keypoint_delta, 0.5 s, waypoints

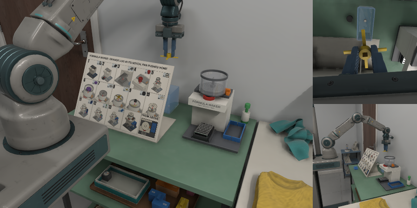R 55 309 1036, 0 100 0, 94 0 -33, 21. Base. Camera 582, 0 47 88, 100 0 0

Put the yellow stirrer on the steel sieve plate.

R583477427505500501493500499 B500500500
